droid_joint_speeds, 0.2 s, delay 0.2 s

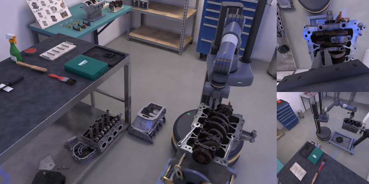R joints 14 54 43 0 83 -7, 651 -148 1030, 0 0 -100, 13 99 0, 13. Torso joints 530. Base. Camera 1714 -377 1864, -80 -10 -60, -14 99 2

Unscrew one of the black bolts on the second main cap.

[0.01, 0.00, 0.00, 0.01, -0.01, -2.00, 1.00, 0.000, 0.000, 0.000, 0.00]
